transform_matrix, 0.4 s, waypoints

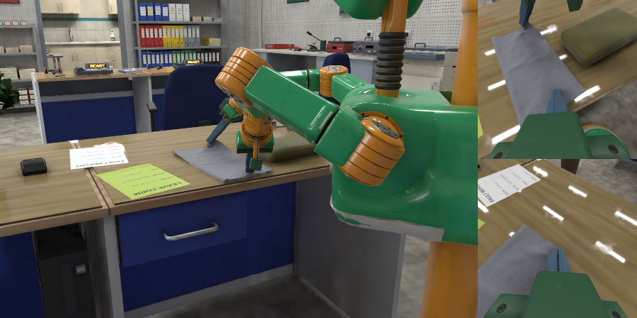R 529 -371 169, 65 -10 -75, -17 -99 -1, 2. L 354 -186 152, 28 -61 -74, -92 -40 -1, 0. Camera 67 771 476, 30 -91 -29, -95 -31 -1
right matrix: 0.741 -0.169 0.650 0.529 -0.134 -0.985 -0.104 -0.371 0.658 -0.010 -0.753 0.169; gripper: 0.002
left matrix: 0.289 -0.917 0.276 0.354 -0.684 -0.399 -0.611 -0.186 0.670 -0.012 -0.742 0.152; gripper: 0.000

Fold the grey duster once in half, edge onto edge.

right matrix: 0.742 -0.169 0.649 0.529 -0.135 -0.985 -0.103 -0.383 0.657 -0.011 -0.754 0.156; gripper: 0.018
left matrix: 0.290 -0.917 0.275 0.354 -0.686 -0.400 -0.609 -0.186 0.668 -0.012 -0.744 0.151
